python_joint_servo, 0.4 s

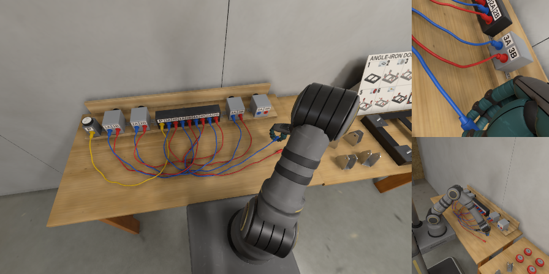R joints 30 32 -20 112 -111 -50 43, 408 -224 905, 7 -10 -99, 81 58 0, 9, tips 13 28 105, 20 49 105, 5 48 105. Torso joints 590. Base. Head -9 55. Camera 11 147 1552, 57 -9 -82, -15 -99 0
arm.servo_j([0.516, 0.563, -0.347, 1.951, -1.935, -0.869, 0.759])
arm.gripper.move(0.009)
arm.move_thumb(0.013, 0.028, 0.105)
arm.move_index(0.020, 0.049, 0.105)
arm.move_middle(0.005, 0.048, 0.105)
torso.move(0.590)
base.move(0.000, 0.000, 0.000)
head.move(-0.151, 0.958)

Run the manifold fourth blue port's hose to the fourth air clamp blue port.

arm.servo_j([0.435, 0.720, -0.336, 1.539, -2.255, -1.170, 0.801])
arm.gripper.move(0.000)
arm.move_thumb(0.014, 0.044, 0.099)
arm.move_index(0.019, 0.042, 0.103)
arm.move_middle(0.005, 0.040, 0.101)
head.move(-0.150, 0.958)
